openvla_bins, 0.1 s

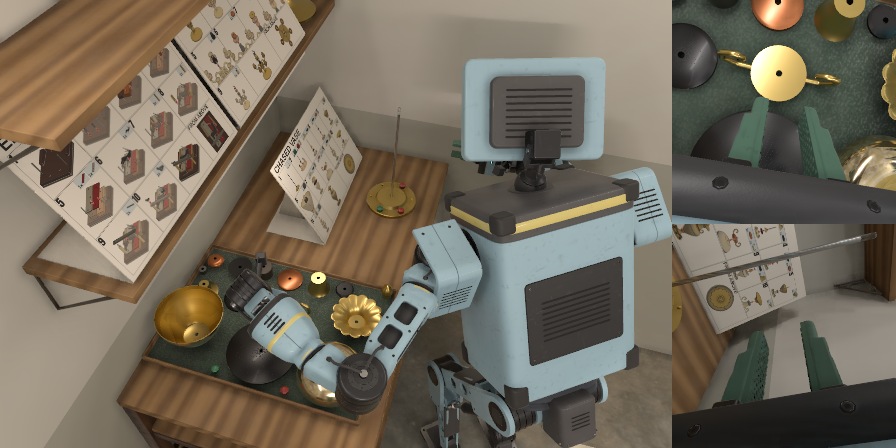R 352 -219 1603, -94 -23 27, -4 -68 -73, 29. L -156 193 1370, 16 24 96, 95 23 -22, 27. Base. Camera 1274, -1 -67 -74

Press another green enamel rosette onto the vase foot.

128 128 128 128 128 128 67 119 135 121 129 127 126 63 128 128 128
